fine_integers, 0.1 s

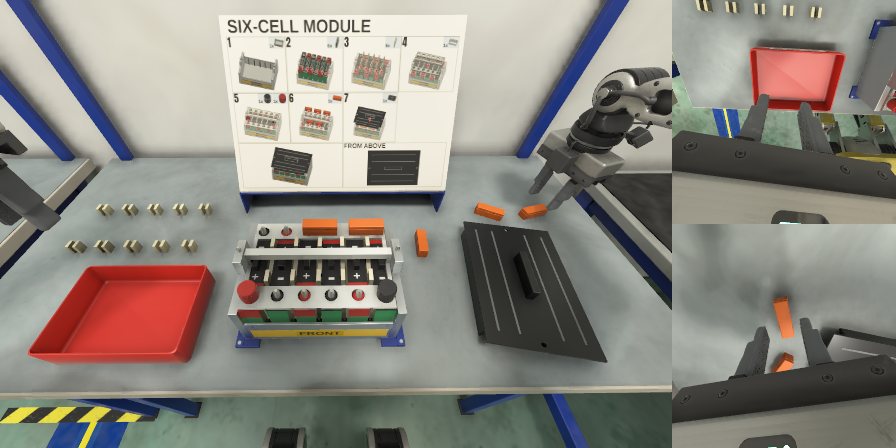R 524 -431 55, 0 0 -100, -96 -28 0, 38. L 319 342 217, 0 0 -100, -17 -99 0, 36. Base. Head 0 49. Camera 118 0 431, 66 0 -75, 0 -100 0
52397,-43122,5548,-25105,18856,25,3830,31889,34238,21738,31299,-2659,52,3590,0,0,0,4,8505

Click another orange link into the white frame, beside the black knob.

52403,-43075,3518,-24912,19104,16,3830,31910,34230,21734,31300,-2659,47,3590,3,-1,0,0,8504
